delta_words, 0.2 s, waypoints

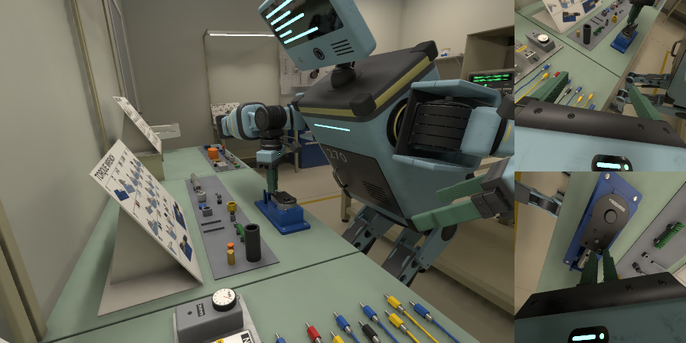R 32 276 754, -1 100 1, -45 0 -89, 11. L 253 173 352, -57 58 59, 72 0 69, 110. Base. Camera 368, -2 28 96, 100 6 0

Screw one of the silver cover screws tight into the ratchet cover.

R near 2 ccw 22 tipright 1 L right 0
